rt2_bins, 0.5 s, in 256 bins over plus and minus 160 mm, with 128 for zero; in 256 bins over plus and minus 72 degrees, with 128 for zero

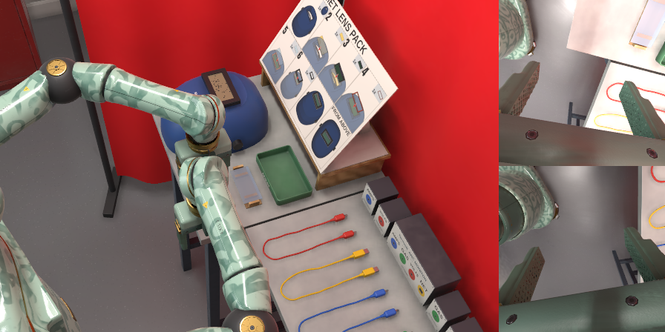R 444 -72 1117, 0 0 -100, 97 -25 0, 86. L 536 62 1101, 1 0 -100, 97 -26 1, 86. Base. Camera 96 -598 2249, 38 44 -81, 79 -61 4

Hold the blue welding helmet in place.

0 128 128 128 128 128 128 56 128 128 128 128 128 128 56 147 152 128
